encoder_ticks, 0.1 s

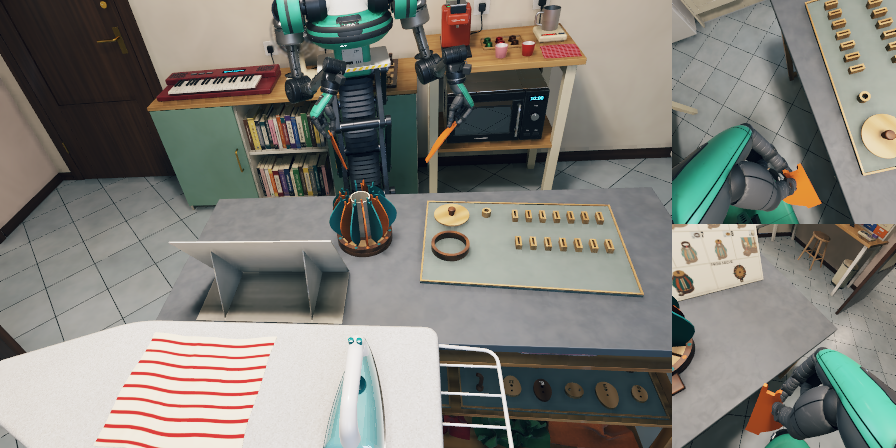R joints 7 3 -30 121 -25 -115 94, 393 -109 1003, 18 26 -95, 32 -93 -19, 0, tips 16 40 123, 16 54 124, 7 45 63, -10 43 56, -22 41 51. L joints 4 13 11 118 11 -110 93, 413 303 992, 26 -54 -80, -1 -83 56, 0, tips 16 -41 124, 17 -54 125, 6 -45 63, -10 -43 56, -22 -42 51. Torso joints 405. Base. Camera 1800 -18 1764, -77 -7 -63, 2 99 -13
2124,2083,1705,3425,1760,739,3121,0,16,40,123,16,54,124,7,45,63,-10,43,56,-22,41,51,2089,2194,2172,3395,2172,793,3108,0,16,-41,124,17,-54,125,6,-45,63,-10,-43,56,-22,-42,51,405,0,0,2048

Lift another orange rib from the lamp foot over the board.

2090,2039,1734,3432,1734,739,3140,0,16,47,120,17,47,121,7,45,63,-10,44,55,-21,41,51,2068,2194,2099,3439,2156,778,3186,0,18,-52,120,18,-44,121,6,-45,62,-11,-43,56,-22,-42,51,404,0,0,2048
